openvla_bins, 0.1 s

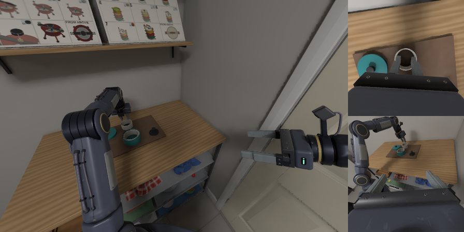R 234 83 361, -75 5 66, 60 -35 71, 110. L -332 12 783, -9 57 82, 97 -15 21, 28. Base. Camera 561, 0 -81 -59

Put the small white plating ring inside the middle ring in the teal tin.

128 128 128 128 128 128 255 128 128 128 128 128 128 66 128 128 128
